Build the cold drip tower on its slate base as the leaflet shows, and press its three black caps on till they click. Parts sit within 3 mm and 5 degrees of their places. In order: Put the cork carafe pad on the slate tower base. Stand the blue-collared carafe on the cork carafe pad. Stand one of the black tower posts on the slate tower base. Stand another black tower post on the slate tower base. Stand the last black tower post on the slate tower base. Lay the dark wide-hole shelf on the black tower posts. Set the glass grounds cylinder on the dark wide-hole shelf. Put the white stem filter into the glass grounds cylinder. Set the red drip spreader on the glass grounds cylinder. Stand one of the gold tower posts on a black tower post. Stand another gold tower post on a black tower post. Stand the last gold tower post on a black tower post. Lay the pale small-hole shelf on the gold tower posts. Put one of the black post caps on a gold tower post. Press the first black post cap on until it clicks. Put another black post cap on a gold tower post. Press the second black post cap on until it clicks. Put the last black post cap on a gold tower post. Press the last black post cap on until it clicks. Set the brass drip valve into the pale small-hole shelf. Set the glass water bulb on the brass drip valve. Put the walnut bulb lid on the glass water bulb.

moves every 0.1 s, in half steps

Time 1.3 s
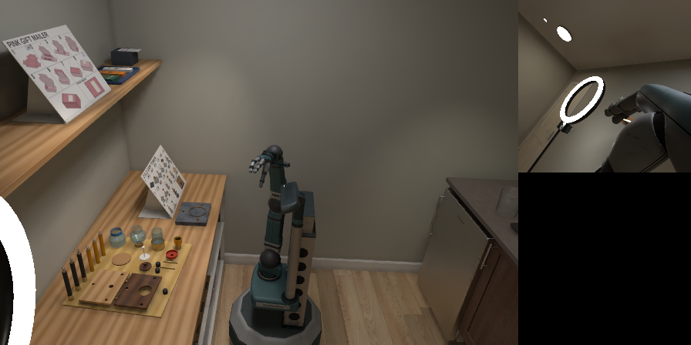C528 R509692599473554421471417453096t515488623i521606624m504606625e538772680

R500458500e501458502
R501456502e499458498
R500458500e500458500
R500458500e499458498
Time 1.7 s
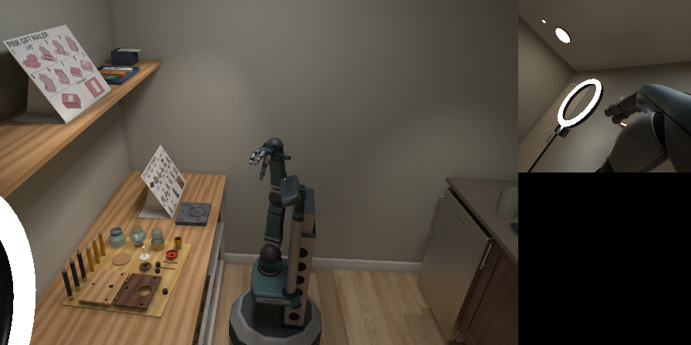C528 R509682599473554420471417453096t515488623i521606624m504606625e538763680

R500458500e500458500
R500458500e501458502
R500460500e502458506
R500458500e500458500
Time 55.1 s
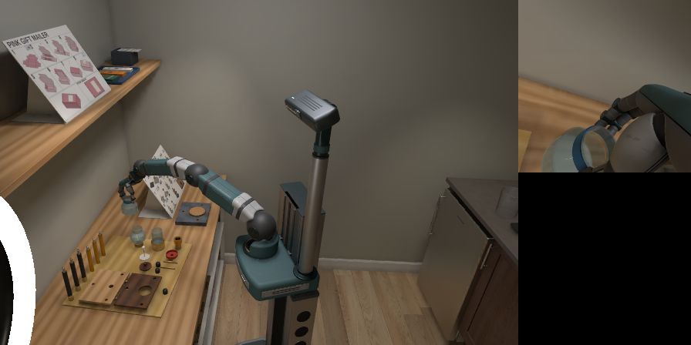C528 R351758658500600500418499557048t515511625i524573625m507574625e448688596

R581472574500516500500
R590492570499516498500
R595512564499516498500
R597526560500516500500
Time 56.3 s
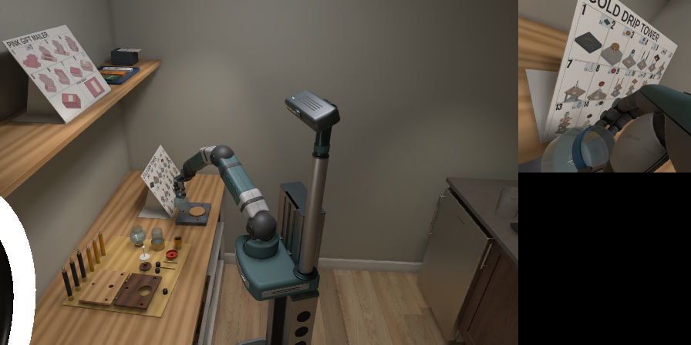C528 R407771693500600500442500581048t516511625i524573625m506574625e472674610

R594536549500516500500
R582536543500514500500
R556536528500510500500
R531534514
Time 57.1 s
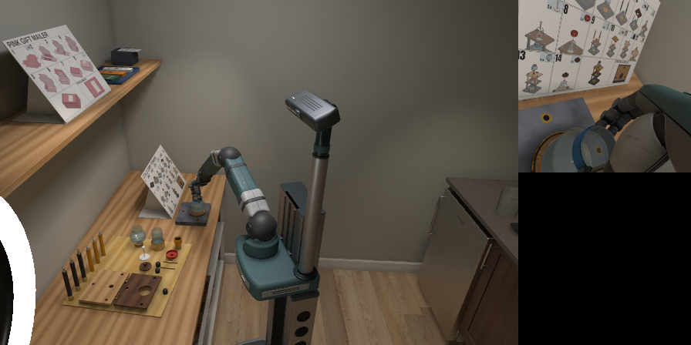C528 R427783703500600500452500588048t516511625i524573625m506574625e478678617

R500500500
R498502504502498499500
R495504506500496497500
R494506505500496497500
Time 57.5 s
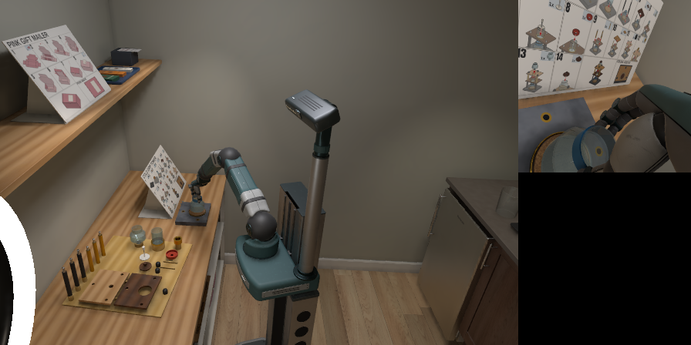C528 R427784704501600500451500587048t516511625i524573625m506574625e478679617

R497506502
R500508500
R500510500t501525496
R500510500
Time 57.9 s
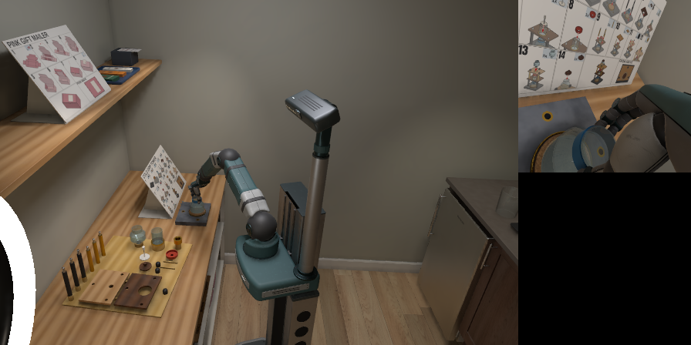C528 R426786704502600501450500587048t516511625i524573625m506574625e477681618

R500510500
R500506500
R500502500
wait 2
Rt500514499i499492499m500494499
Rt500501500i500499500m500499500
Rt500498500i500502500m500502500
Rt500497500i500504500m500504500
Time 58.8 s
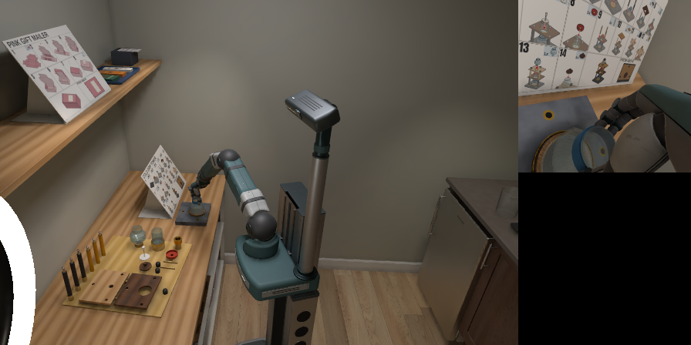C528 R426787704501600501450500587051t516509625i524575626m506575625e477682618

Rt500492500i500513500m500512500
Ri500513500m500512500
Rt500498500i500508500
Rt500503500m500503500
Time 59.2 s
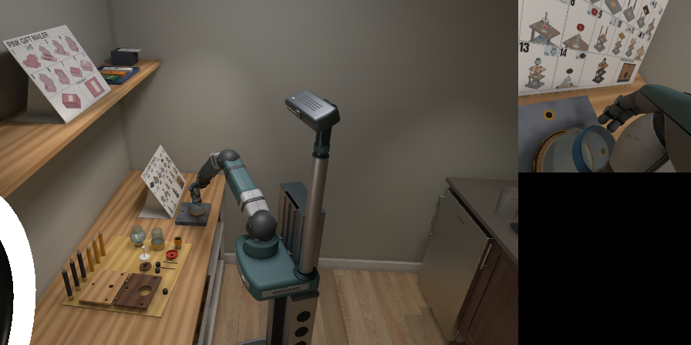C528 R426787704502600501450500587070t516502625i524588626m506587625e477682618

hold
hold
hold
R500478500
R498458497t499504500i499496500m500494500
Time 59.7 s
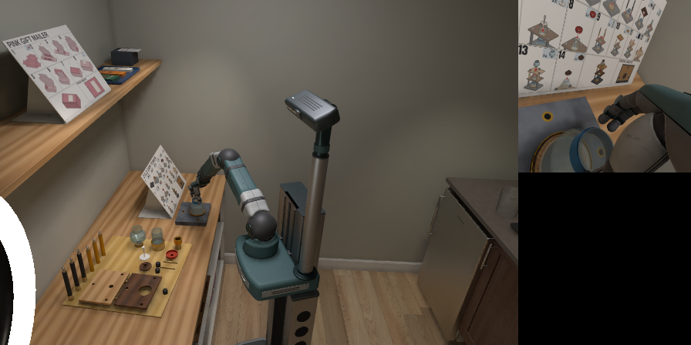C528 R426784704501600501450500587067t516506625i524588626m506588625e477681618

R485450474500496500500t499510500i499490500m500488500
R469458448500492500500t500510500i500490500m500488500
R453466428500488500500t500509500i500489500m500488500
R444474412500484500500t500509500i500495500m500495500
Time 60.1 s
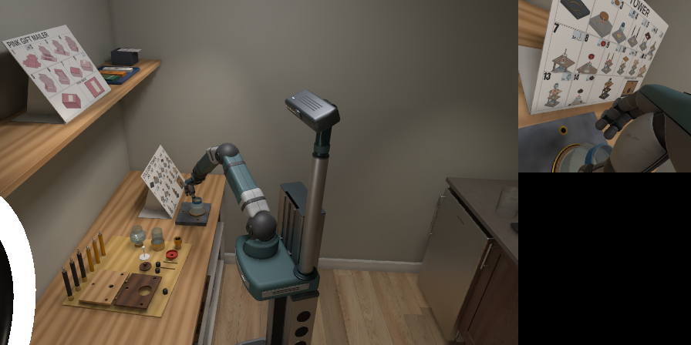C528 R419776693501600501445500583042t515517625i524575626m506573625e476672611

R442478406500484500500t500504500i500494500m500496500
R439480406500484500500t500504499i500495499m500496499
R439480406500482500500t500503500i500497500m500499500
R438480404499482498500t500509498i500495499m500496499
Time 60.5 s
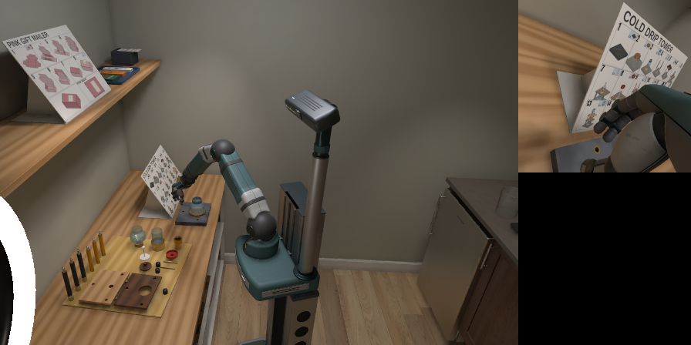C528 R407771673501600502434499575033t515522624i524570626m506570625e472664602

R438482404497482500500t500501500i500499500m500501500
R438482404498482501500t500499500i500501500
R439482406500482500500
R438484404500480500500
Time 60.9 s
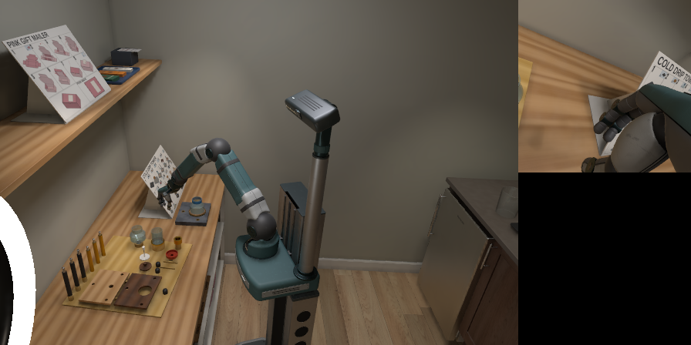C528 R396768656501600501426499567031t515524624i524570625m506570625e469659592

R437484402500480500500
R437484402498480501500
R440486403497480500500
R440488403497480500500
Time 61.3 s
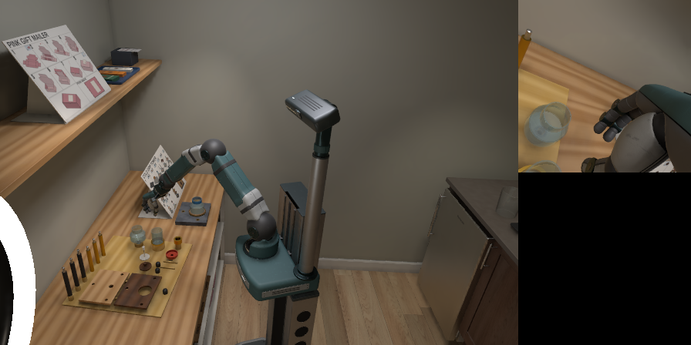C528 R383765636501600501417500556032t515523624i524570625m506570625e465656584

R437488402498480501500
R437488402498480501500
R438486401500480500500
R440486403500480500500
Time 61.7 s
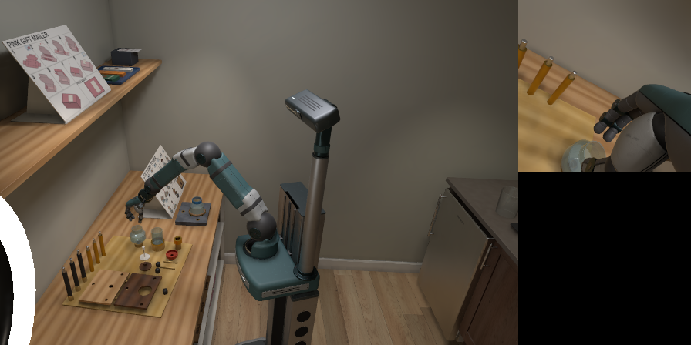C528 R369762614501600501409500541032t515523624i524570625m506570625e461656576

R440488403498482501500
R438490401498482501500
R438492401500482500500
R440494403500482500500
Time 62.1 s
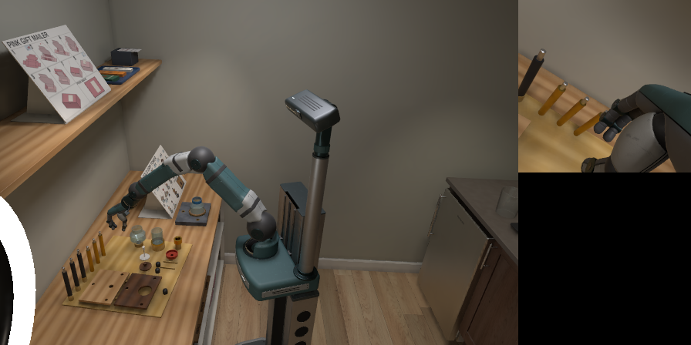C528 R356760594500600501404500528032t515523624i524570625m506570625e456658569

R441494402500482500500
R441494402500482500500
R438494401498482501500
R440498403498484501500
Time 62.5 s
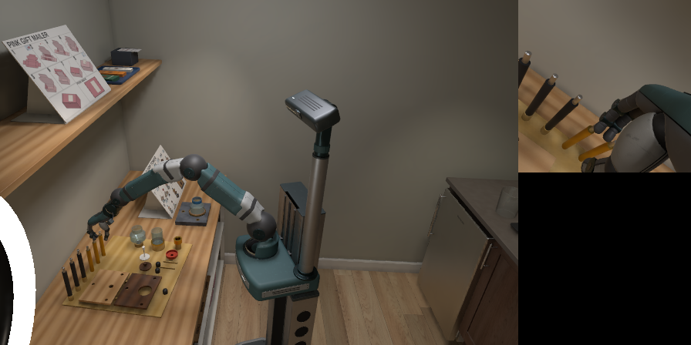C528 R343759574500600501401500515032t515523624i524570625m506570625e449663561

R440498403498484501500
R441498402498484501500
R441498402498484501500
R441500404498486501500
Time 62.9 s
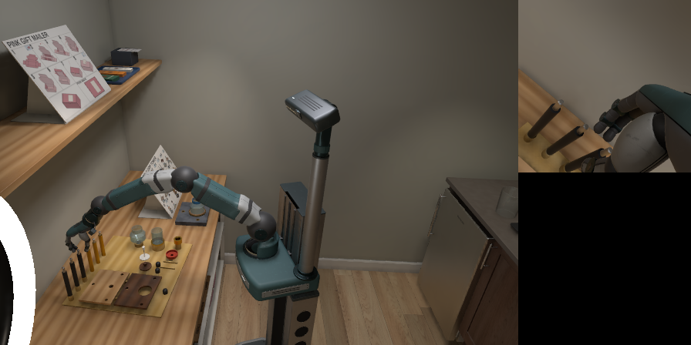C528 R330758554501600500400501504032t515523624i524570625m506570625e442672554

R444502409498486501500
R450504420500488503500
R468514447500492503500
R484524472
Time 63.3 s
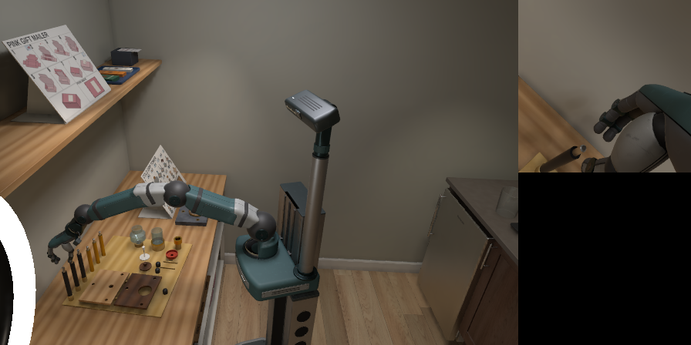C528 R321761540500600500400500497032t515523624i524570625m506570625e436683548

R494518489500498500500
hold
hold
hold
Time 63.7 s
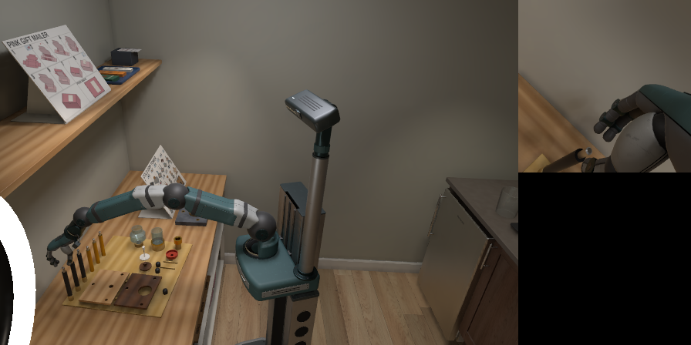C528 R321762539500600500400500496032t515523624i524570625m506570625e435686547

R500518500
R500538500
R500548500
R498546501498502501500
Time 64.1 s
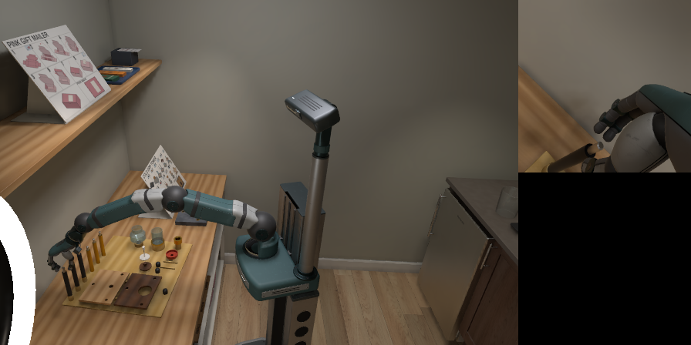C528 R321770539500600500400500496032t515523624i524570625m506570625e434689547

R501546502
R501542502
R500538500
R500530500
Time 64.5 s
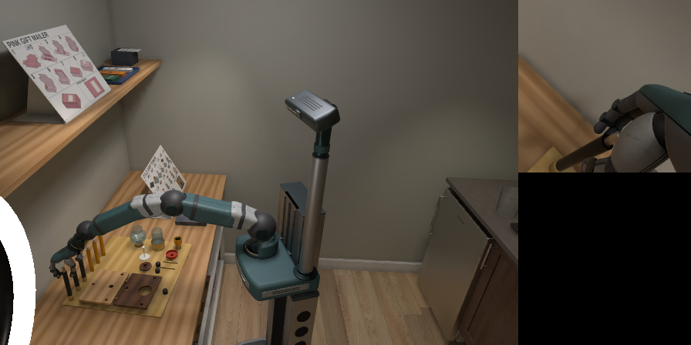C528 R321778539500600500400500497032t515523624i524570625m506570625e432693547

R500518500
hold
hold
Rt500505500i500495500m500496500
hold
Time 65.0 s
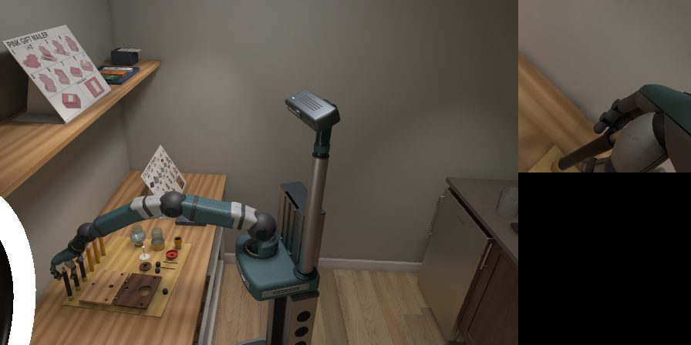C528 R321780539500600500400500497030t515524624i524569625m506569625e432694547

Ri500495500m500496500
Rt500504500i500495500m500496500
Rt500504500i500495500m500496500
Rt500504500i500495500m500496500
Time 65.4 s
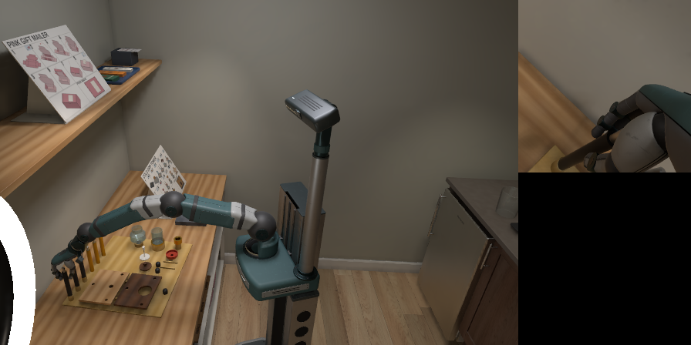C528 R321780539500600500400500497018t515530624i524562626m506564625e432694547

Rt500504500i500495500m500496500
Rt500504500i500494500m500496500
Rt500499500i500494500m500498500
Rt500504499i499498499m500499499
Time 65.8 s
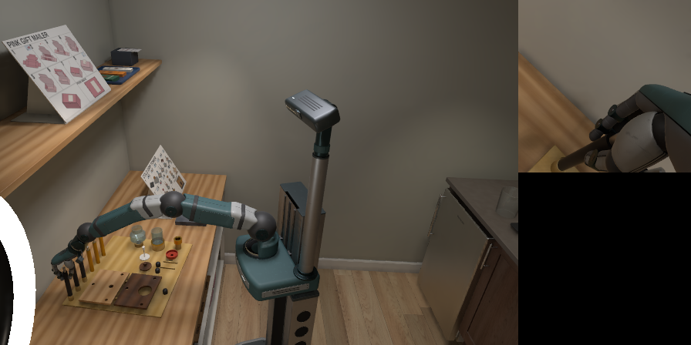C528 R321780539500600500400500497012t515532625i524557626m506561625e432694547

Rt501512496i499496498m500496498
Rt502518494i498495497m500494497
Rt501512496i499495498m500495498
Rt501512497i499494498m500494498
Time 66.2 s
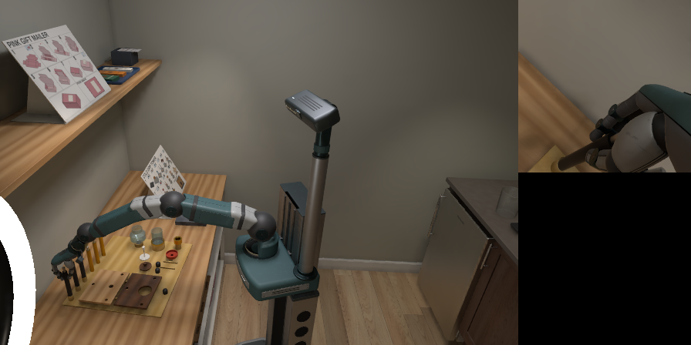C528 R321780539500600500400500497010t516534624i524557625m507561625e432694547

hold
hold
hold
R500478500
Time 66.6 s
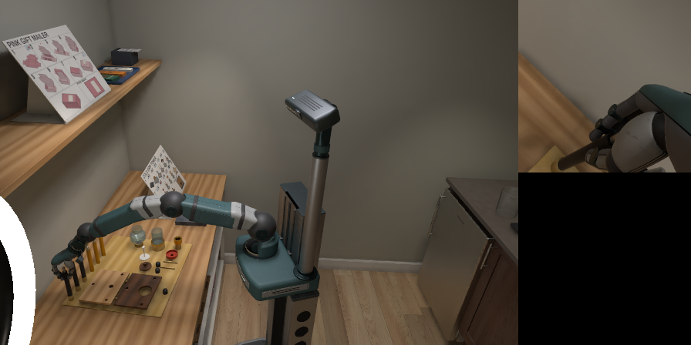C528 R321780539500600500400500497010t516534624i524557625m507561625e432694547

R504456502
R516438511t501513496m499493497
R530432523500502500500i498493498m499492497
R545428536500506500500t501515494i498492497m499491496
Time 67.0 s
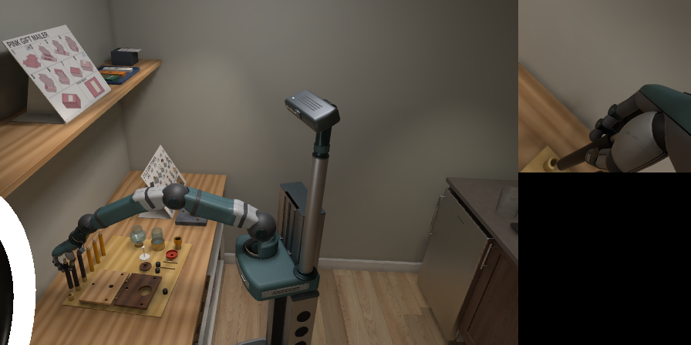C528 R324768541499600500400499497010t516534624i524557626m506561625e435684548

R560430547499508498500t502517494
R570430553499508498500
R570432557502508499500
R568438561502510499500
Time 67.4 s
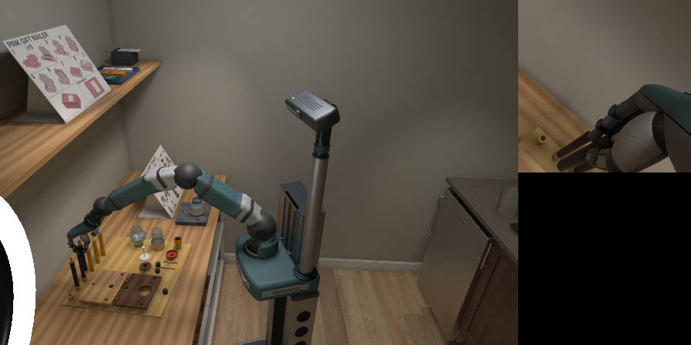C528 R338754552499600500400499503009t516535624i524556625m506560625e447664552

R568446567500512497500
R568454574499514498500
R567464582499514498500
R564476589500516497500
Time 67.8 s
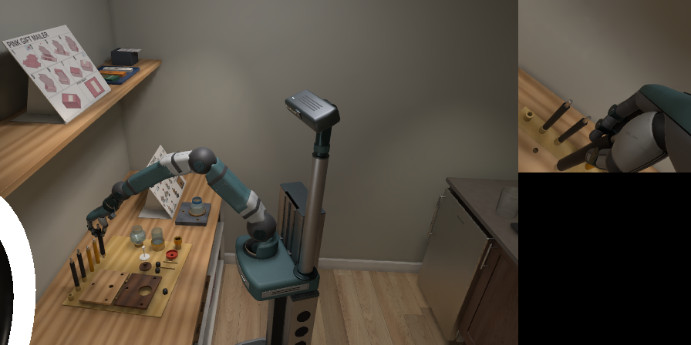C528 R352744566499600500401499513009t516535624i524556625m506560625e460652557

R560486593500518497500
R554496599500518500500
R553504600500520500500
R554510602500520500500
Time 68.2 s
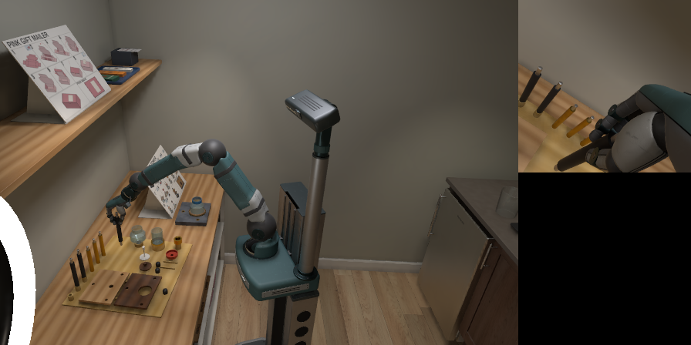C528 R363743583499600500403499525009t516535624i524556625m506560625e467647562

R552510603502520499500
R551510602502520499500
R551510602500520500500
R554510602500522500500
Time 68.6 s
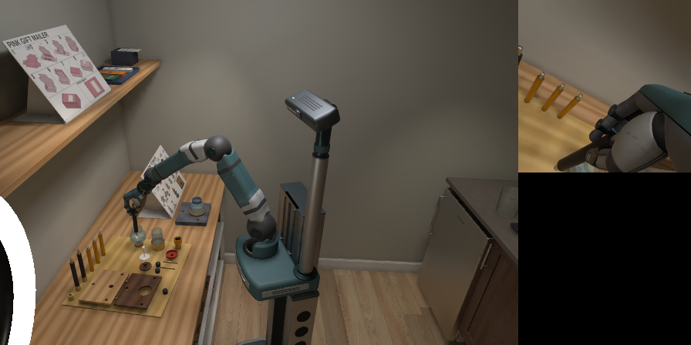C528 R375745607499600500409499541009t516535624i524556625m506560625e472646568

R553510600500522500500
R551510602500520500500
R552512603502520499500
R554510602502520499500
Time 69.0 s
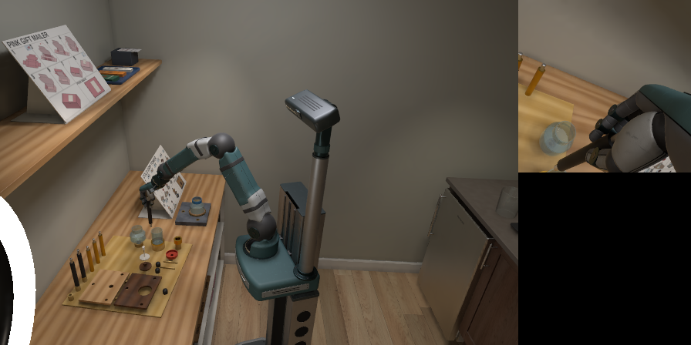C528 R386747627499600500416499554009t516535624i524556625m506560625e474646575

R553510600500520500500
R553510600500522500500
R554512602500520500500
R551514602502520499500
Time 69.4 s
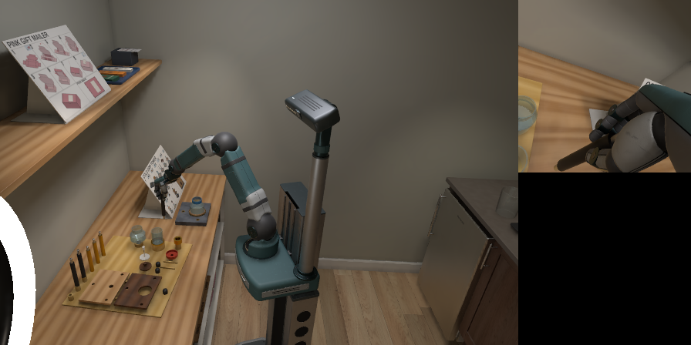C528 R396750648499600500425500567009t516535624i524556625m506560625e476648583

R545518604500518500500
R538522604500518500500
R532528606501516502500
R524532605503514500500
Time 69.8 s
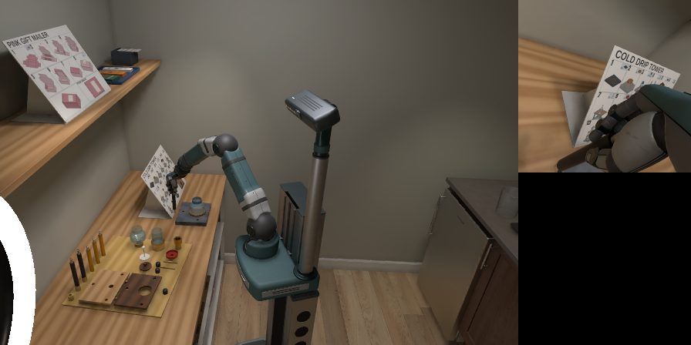C528 R404755669499600500435500576009t516535624i524556625m506560625e476655594

R518538604502512499500
R510542603500512500500
R506544601501510502500
R504542595503510500500t501516494m500491496
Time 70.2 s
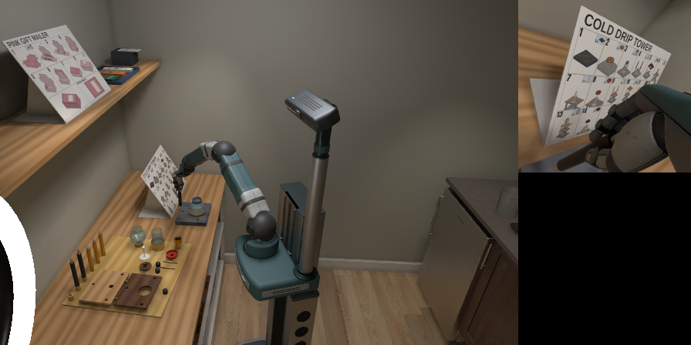C528 R407763691500600499442500581009t516535624i524556625m506560625e473669607

R503540580501508502500
R501538552
R501534524
R502520509503500500500
